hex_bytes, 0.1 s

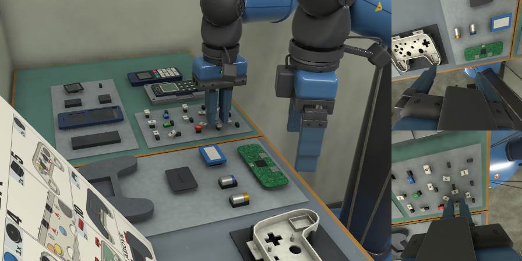R 48 421 757, 0 100 0, 95 0 31, 16. L 158 338 532, 0 100 0, 8 0 100, 94. Camera 448, 1 51 86, 100 -1 0

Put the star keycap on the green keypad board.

801800810800800800D3C800800800800800800000
